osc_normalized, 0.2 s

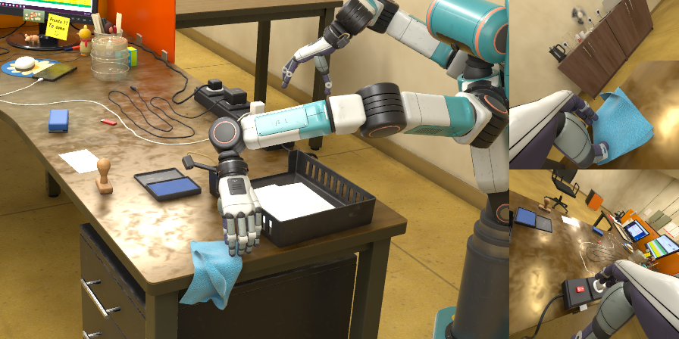R 546 79 171, 0 0 -100, 100 0 0, 93, tips 15 -10 122, 21 103 119, 4 105 123, -13 105 119, -28 101 98. L 560 672 19, -6 7 -100, 49 -87 -9, 40, tips 16 -21 122, 21 -75 123, 4 -76 123, -12 -75 120, -28 -77 107. Camera 167 2120 858, 22 -89 -41, -96 -26 5

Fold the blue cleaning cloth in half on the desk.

[0.000, 0.000, 0.000, 0.000, 0.000, 0.000, -1.00, 0.000, 0.000, 0.000, 0.000, 0.000, 0.000, 0.000, 0.000, 0.000, 0.000, 0.000, 0.000, 0.000, 0.000, 0.000, 0.010, 0.003, 0.000, -0.045, -0.031, -0.112, 0.08, 0.000, 0.000, 0.000, 0.000, 0.000, 0.000, 0.000, 0.000, 0.000, 0.000, 0.000, 0.000, 0.000, 0.000, 0.000]
